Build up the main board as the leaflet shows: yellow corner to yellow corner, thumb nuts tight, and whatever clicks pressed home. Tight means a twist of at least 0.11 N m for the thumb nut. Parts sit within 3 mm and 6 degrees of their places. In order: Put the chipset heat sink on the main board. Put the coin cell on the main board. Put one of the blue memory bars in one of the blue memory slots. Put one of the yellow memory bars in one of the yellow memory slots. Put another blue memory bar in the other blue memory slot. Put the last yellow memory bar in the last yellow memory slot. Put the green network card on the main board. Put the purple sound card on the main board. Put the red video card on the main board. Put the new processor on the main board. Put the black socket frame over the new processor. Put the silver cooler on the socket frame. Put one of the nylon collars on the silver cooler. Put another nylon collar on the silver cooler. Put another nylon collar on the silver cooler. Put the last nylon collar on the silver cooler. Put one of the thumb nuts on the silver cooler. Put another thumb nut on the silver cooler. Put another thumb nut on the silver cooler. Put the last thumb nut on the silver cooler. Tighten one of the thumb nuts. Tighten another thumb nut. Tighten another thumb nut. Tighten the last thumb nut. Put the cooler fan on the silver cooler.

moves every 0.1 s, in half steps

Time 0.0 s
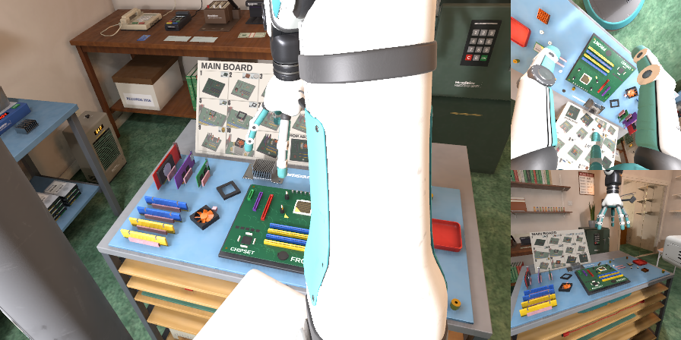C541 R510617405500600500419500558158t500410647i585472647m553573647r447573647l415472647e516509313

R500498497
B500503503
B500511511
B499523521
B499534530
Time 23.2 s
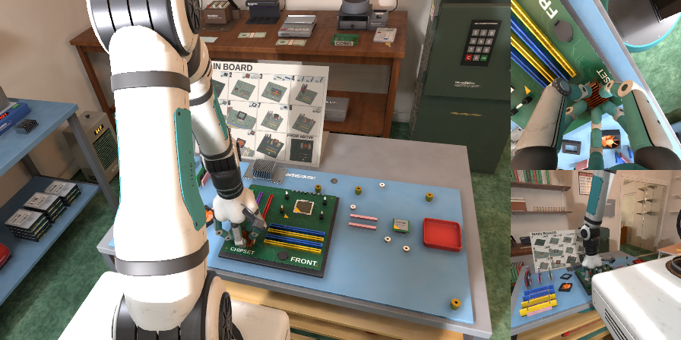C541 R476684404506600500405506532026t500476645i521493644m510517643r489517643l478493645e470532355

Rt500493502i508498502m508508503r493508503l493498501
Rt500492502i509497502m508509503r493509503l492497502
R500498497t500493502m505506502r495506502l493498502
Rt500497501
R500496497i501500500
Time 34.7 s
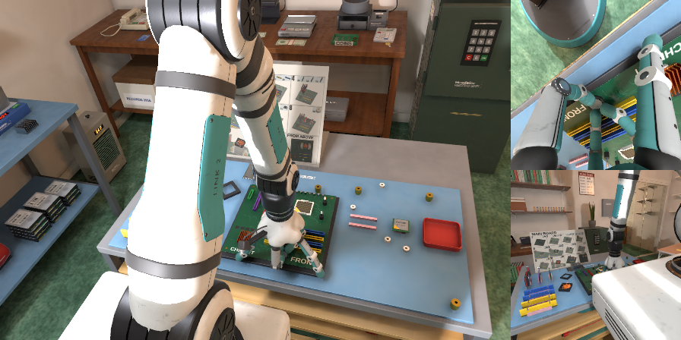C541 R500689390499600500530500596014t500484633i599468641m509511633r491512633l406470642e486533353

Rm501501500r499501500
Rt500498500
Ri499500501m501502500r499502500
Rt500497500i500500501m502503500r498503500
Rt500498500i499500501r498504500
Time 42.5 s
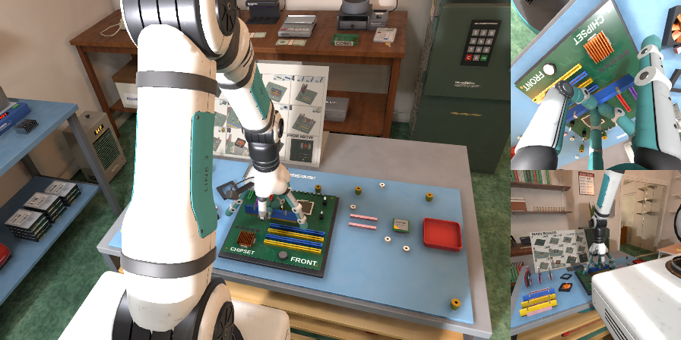C541 R497675413499600501530500596006t500490631i598468641m507509632r493509632l411471645e481531353

R582510470m495495496r506493493
R556520479
R527526490
R506522495
R500510497
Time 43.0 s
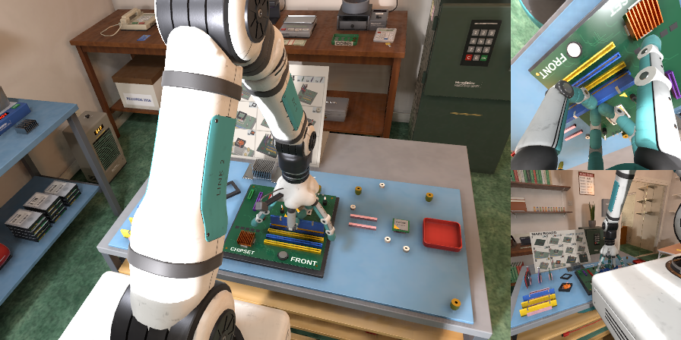C541 R510680408499600500530500596005t500490631i598468641m507509632r493509632l411471645e488534354

hold
hold
R501498504501498502500
R503500510504496505500
R503502508
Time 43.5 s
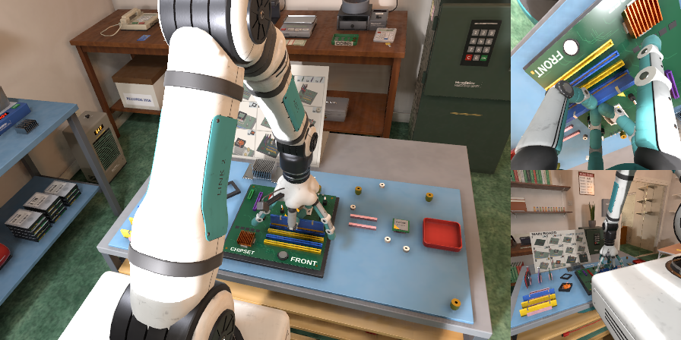C541 R510681410497600501528499596005t500490631i598468641m507509632r493509632l411471645e489534355

R501504502
R500504497
R500502497504500499500
R500502497509500499500
R501504494509500499500
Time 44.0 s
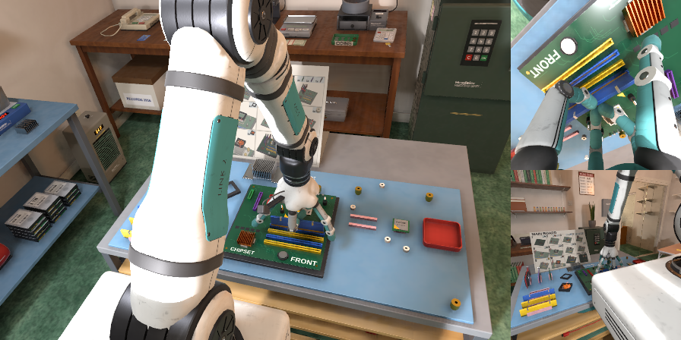C541 R510682410498600505528495596005t500490631i598468641m507509632r494509632l411471645e489535355

R501506494506500498500
R500504497504500499500
R500504500
R500504500502500499500
hold
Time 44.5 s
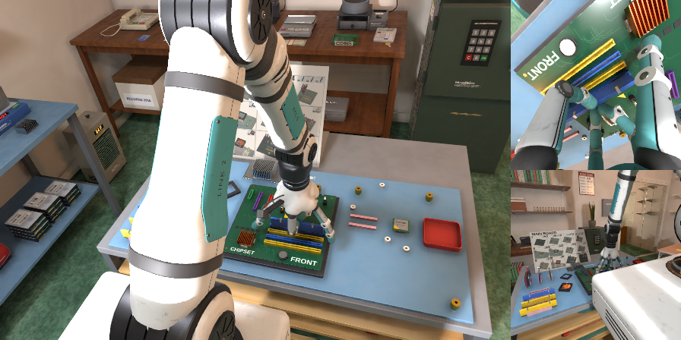C541 R510683409499600508528492596005t500489631i598468641m506509632r494508632l411471645e489534355

hold
R502498499t500505497m497497497r504494494
R502494499t500502499i501500500m499499499r502498498
Rt500499500m500501500r500501500
hold
Rt500499499m500502500r499502500
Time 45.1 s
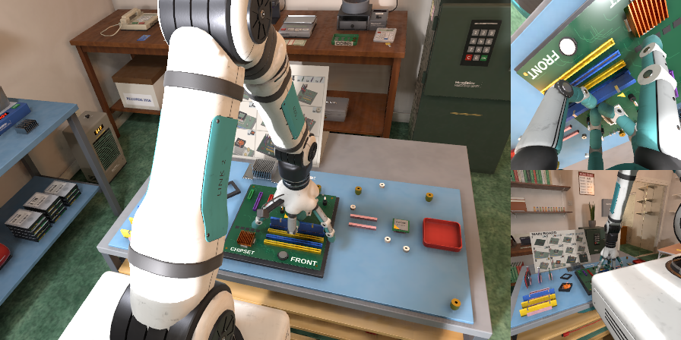C541 R510682410499600508528492596007t500488631i598468641m507509632r493509632l411471645e489534354

Rt500499500i499500501m501502500
Rt500497500i501500500m502503500r498503500l497499499
R500496497i506498496m501502500r499502500l490497495
R500480497t500494501i510497492m503504500r497505500l487496493
R492464499t500494501i509497493m503505500r497505500l487496492
R460462502i505498496r497504501l488496491
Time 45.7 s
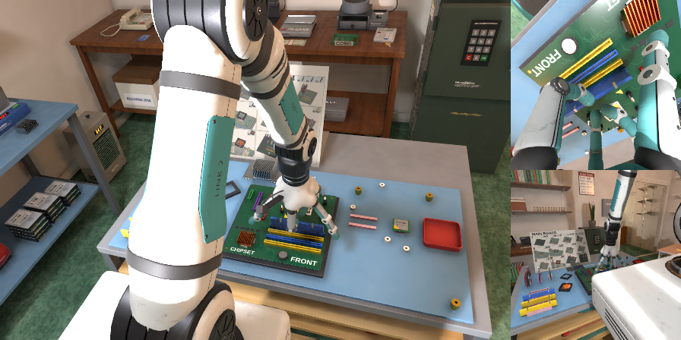C541 R509678410499600508528492596018t500482632i604466637m510514632r490514632l400467639e487532351

R423472506498500501500t500498501i504499497l489497492
R395488512497502500500i504499496l492498494
R384500517497502500500i504499496l495498496
R379504517l498499498
R379502514497500502500i507497493
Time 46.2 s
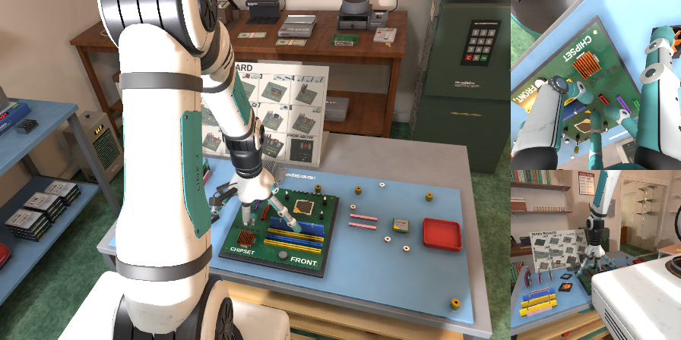C541 R482676414500600506529494596023t500480633i607466635m512516632r489516633l388463630e474530351

R378502512l499500499
R375502512498500501500
R375504512496500501500i504499496
R377506515i504499496
R380506515497502502500
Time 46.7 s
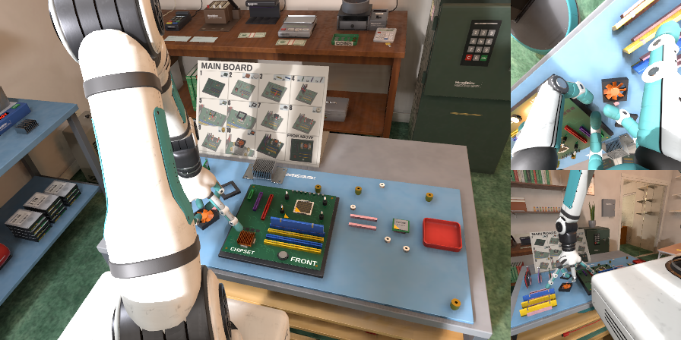C541 R448677418501600503529497596023t500480633i610464632m512516632r489516633l387463629e459533356

R381506513497502502500
R385506515
R393510516498500501500
R411518513
R434526508
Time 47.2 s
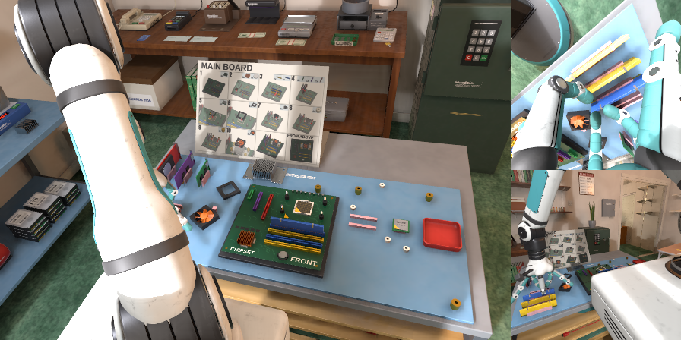C541 R418680422501600501530499595023t500480633i611464631m512516632r489516633l387463629e444540361

R465528503500500503500
R487526499
R499514498
hold
hold
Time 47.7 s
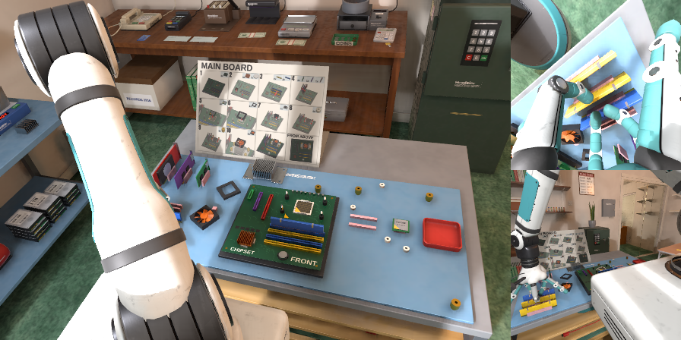C541 R412686423500600500530500595023t500480633i611464631m512516632r489516633l387463629e441544364

R505502496
R508508497
R506510498
R503510498
R500508497
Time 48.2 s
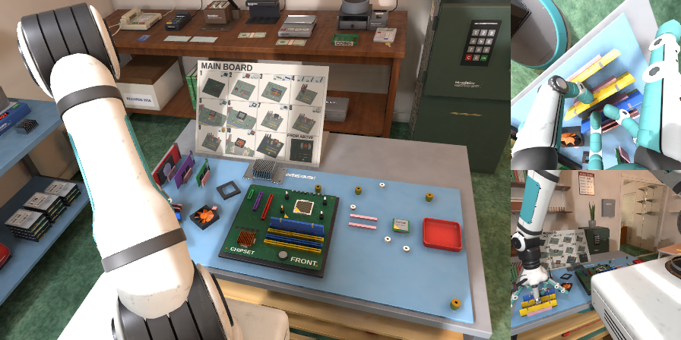C541 R413688423500600500530500595023t500480633i611464631m512516632r489516633l387463629e441545365

R500504497
R502500499
hold
Rt500504500i502499498m498497500r502497500
Rt500505500m497496500r503496500
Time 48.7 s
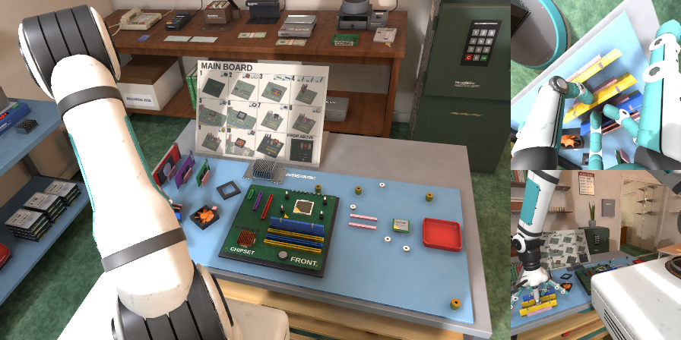C541 R413689423500600500530500595020t500482633i611464631m511515632r489515633l387463629e440546366

Rt500505500
Rt500501499m499499499r501499499
Rt500504497i500500499m498497498r502497497l503501503
Rt500501500i502500498m500499500r501499500l500500499
Rt500503499i501500499m499498499r502498499l502501502
Rt500499501i504499496m500500501r500501501l498499498
Rt500503501m498497501r502498501
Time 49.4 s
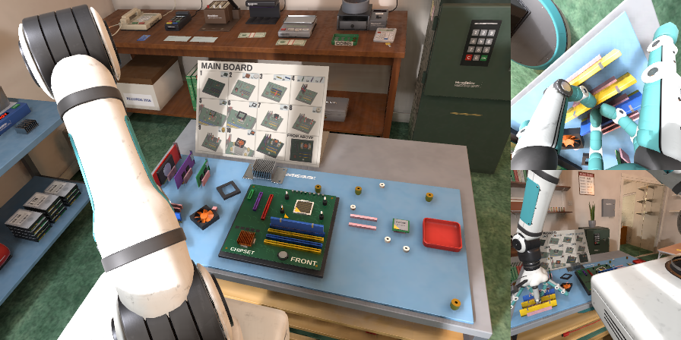C541 R413689423500600500530500595010t500487631i609465633m508511631r493511632l388464630e440546366

Rt500504501m498497501r502497501
Rm497496501
Rt500505500m497496500r503496500
Rt500501499m499499499r501499499
Rt500504496i502499498m497497496r503497496l503501503
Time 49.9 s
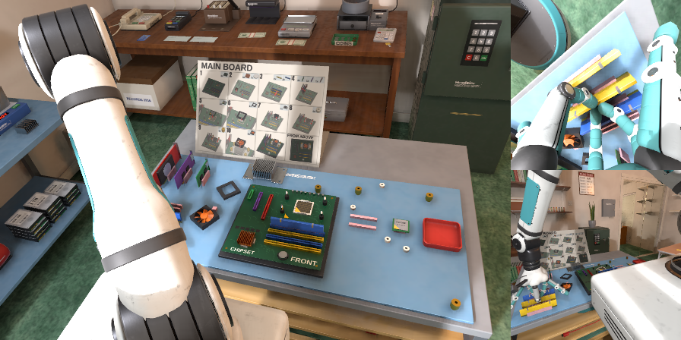C541 R413689423500600500530500595005t500491634i609465633m507509634r493509634l387463629e440546366

Rt500506493i499500501m496495493r504494493l506502505
Rt500508493i496501503m495494493r505493493
Ri494502505r505493494l506502505
Rt500508494i494502505l506502505
Ri494502505m495493494l506502505
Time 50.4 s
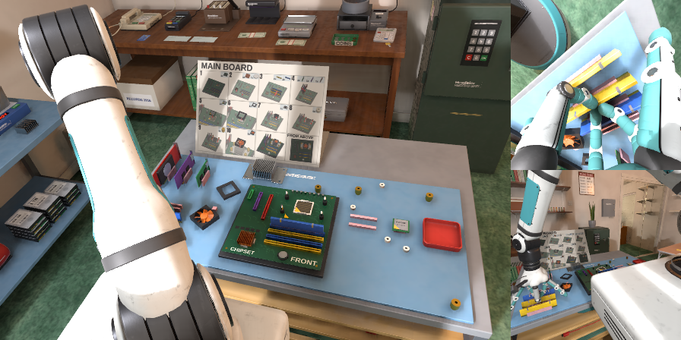C541 R413689423500600500530500595005t500491632i604466637m507509633r493509633l394465635e440546366

Ri496501503l506502504
Rl506502504
R502490496l506502504
R502474496l507502504
R514454495
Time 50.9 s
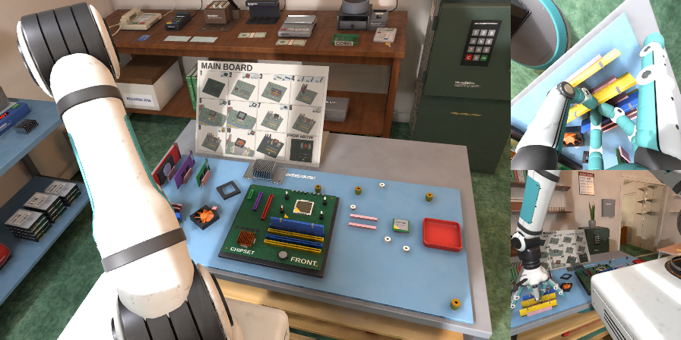C541 R413687423500600500530500595005t500491632i600467640m507509633r494509633l403468642e441544364

R531434492
R562434487l504502502
R598452478
R620472475
R627488474l503501501
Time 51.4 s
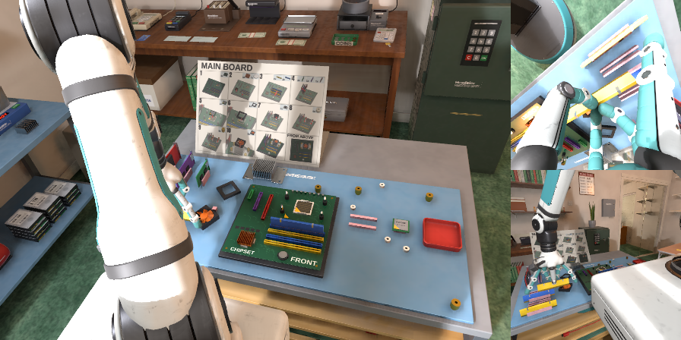C541 R433673419499600501530500595005t500491632i600467640m507509633r494509633l409471644e453533355

R626498475
R627500477
R627500477
R627502474
R628500471
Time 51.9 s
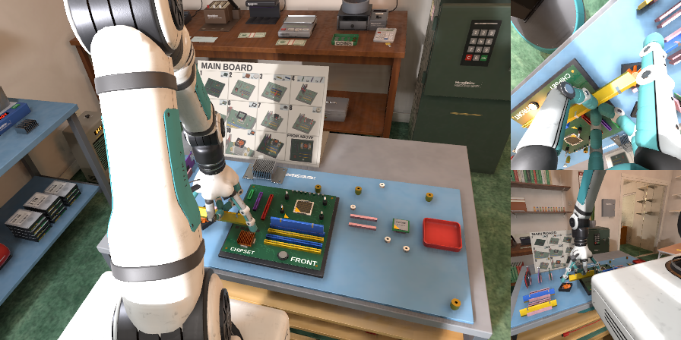C541 R468673412499600500530500595005t500491632i600467640m507509633r494509633l412471645e468529351

R629496473
R626494475
R620498477
R605508481
R587518484
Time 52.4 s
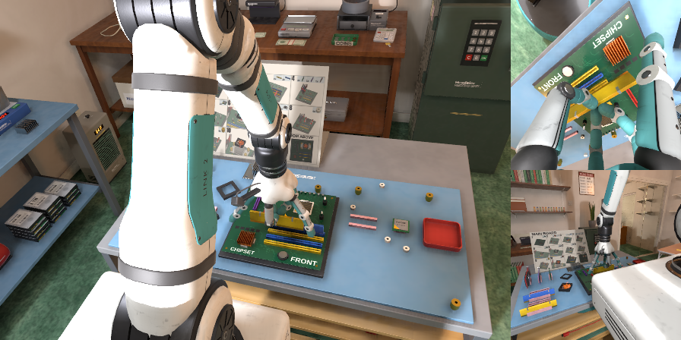C541 R500674406499600500530500595005t500491632i600467640m507509633r494510633l412471645e482529348

R561526488
R531530495
R509522499
hold
R499500498
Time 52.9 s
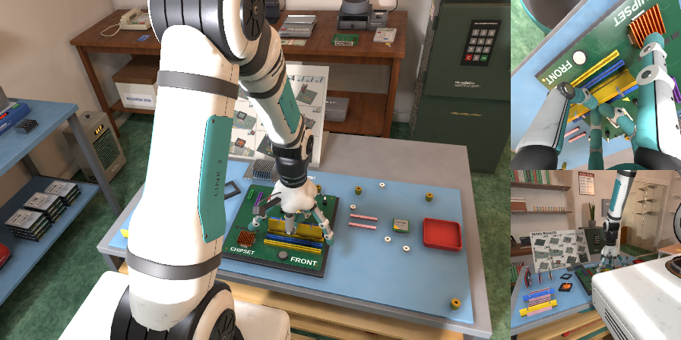C541 R508680405500600500530500595005t500491632i600467640m507509633r494510633l412471645e487532352

hold
hold
R502500503
R505500506500500497500
R505502504
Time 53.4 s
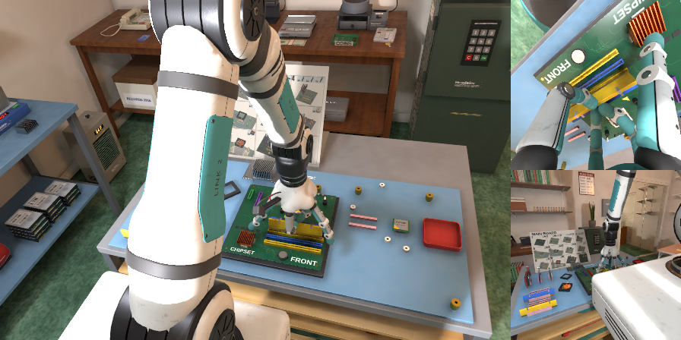C541 R509680406501600500530500595005t500491632i600467640m507509633r494510633l412471645e487533353

R502504499
R500504497
R500504497
R502504496506500498500
R501504494512500496500
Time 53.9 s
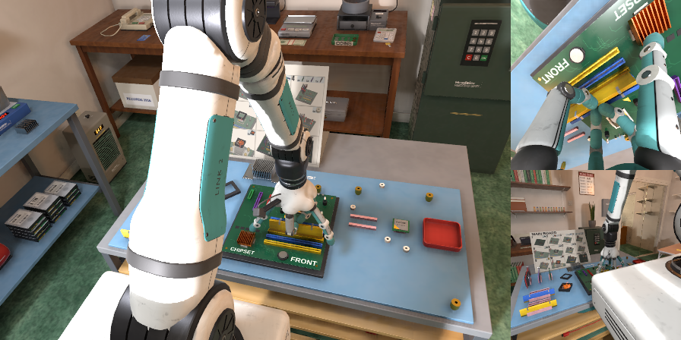C541 R509682406502600502530498595005t500491632i600467640m507509633r494510633l412471645e487533354

R499504491516500495500
R497504490521500495500
R497506490525500494500
R500506493527500493500
R501506494518500494500
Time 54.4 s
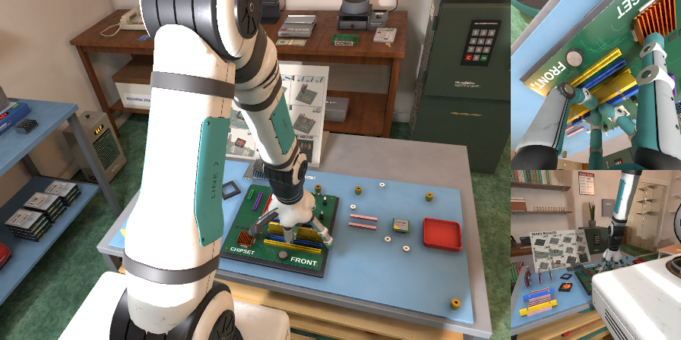C541 R508683405507597522529477593005t500491632i600467640m507510633r494510633l412471645e486530349

hold
R503504498
hold
hold
R502500499
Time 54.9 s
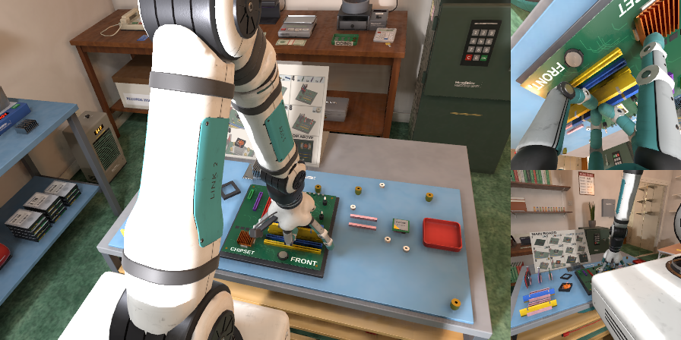C541 R508683405508596525529474592005t500491632i600467640m507510633r494510633l412471645e486530349

R502496499t500505497i501500499m496495496r503495496
R502494496t500502499i499500500m499498499r501498499
Rt500500499i501500500m500501500r500501500
Rt500499500m501501500
R500496497i502499499r499501500
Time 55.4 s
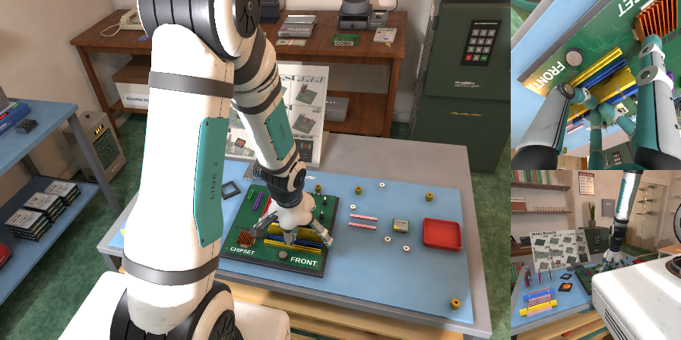C541 R509682405508597525529474592006t500491632i599468641m508510634r493510634l412471645e486530348

Rt500498500i502499498l498499499
Rt500498500i507498495m500500499r500500499l488496494
Rt500498500i509498493m499500499l487496493
Ri509497493l484495490
R499500496i504499496l488496491
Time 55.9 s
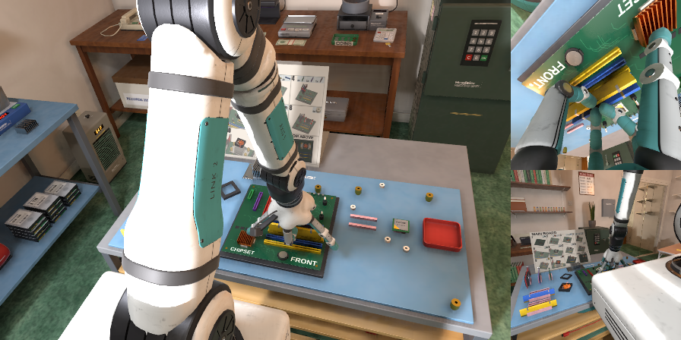C541 R509682405508597525529474592009t500488632i606466635m508510633r493510633l399467639e486530348

Ri504499496l489496491
Ri505498495
hold
Rr500499499
Rl499500499
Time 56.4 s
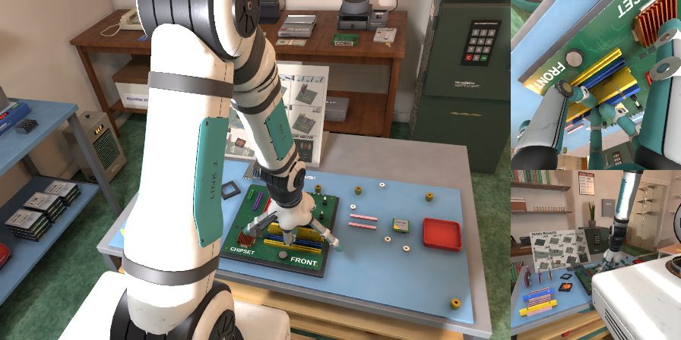C541 R508682404508597525529474592009t500488632i612463630m507511633r492511633l389464630e486530348

R500488497t500496500m502502499r498502499
R498470497t500493500m505506499r496505499
R480460502t500492500r496506499
R449460515498500501500t500495500r497504500
R418472527494500502500l499500500
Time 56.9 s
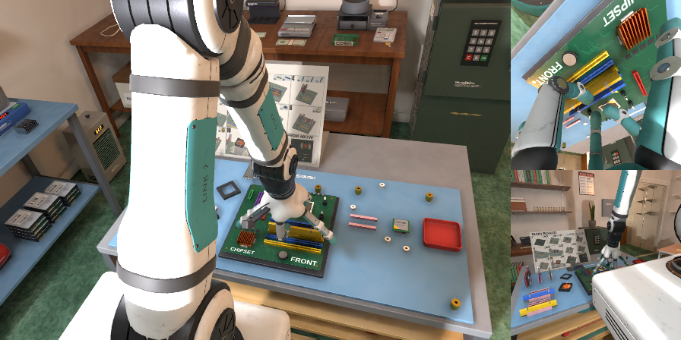C541 R503675406508597524529475592023t500480632i612463630m512516632r489515632l388464630e481526343

R395492532492500503500
R383504533492500503500
R383506536491500504500
R383506536491500504500
R381508537490500507500
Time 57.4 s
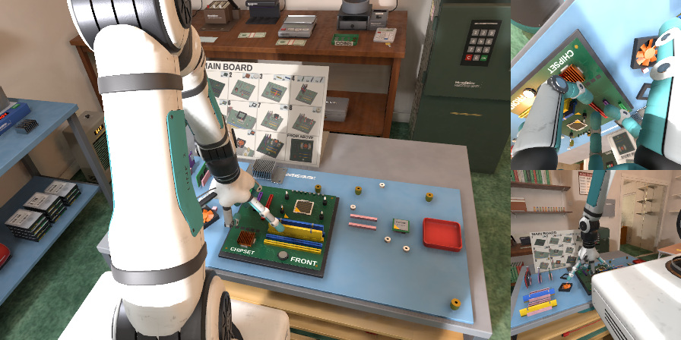C541 R472675416506599516529483594024t500480632i612463630m512517632r488516632l387464629e468528349

R378508537490500507500
R380508535489500505500
R383506533489500505500
R386504534490500507500
R389504531492500506500
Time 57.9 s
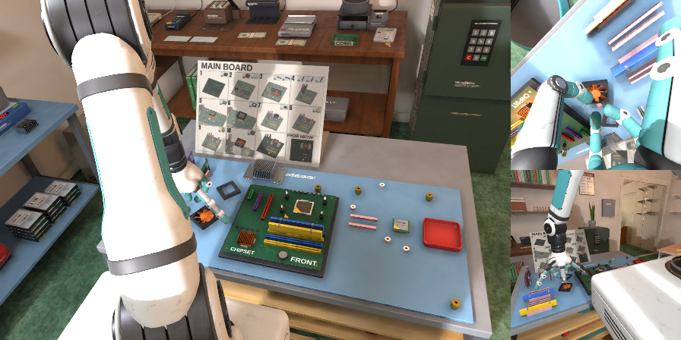C541 R440677426503600506530493595024t500480632i612463630m512517632r488516632l387464629e454536359

R394506530494500505500
R407514528494500505500
R426522521
R453526514498500504500
R479528505
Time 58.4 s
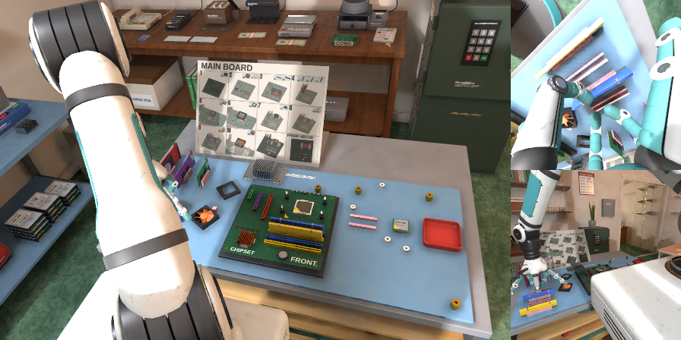C541 R417682433501600501530499595024t500480632i612463630m512517632r488516632l387464629e443546367

R494520499
R499508498
hold
hold
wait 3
R502496499
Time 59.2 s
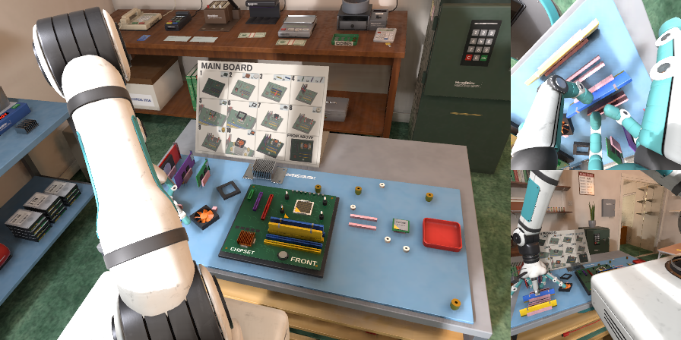C541 R416685433500600501530499595024t500480632i612463630m512517632r488516632l387464629e443548368

hold
hold
hold
R504504499
R506510498
R506512498
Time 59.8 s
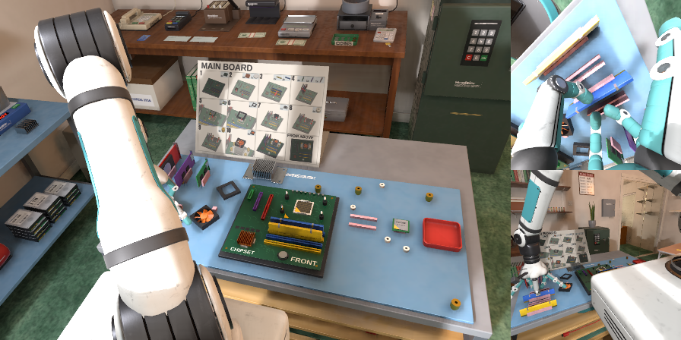C541 R416686433500600501530499595024t500480632i612463630m512517632r488516632l387464629e443548369

R503512498
R500510497
R500506497
hold
hold
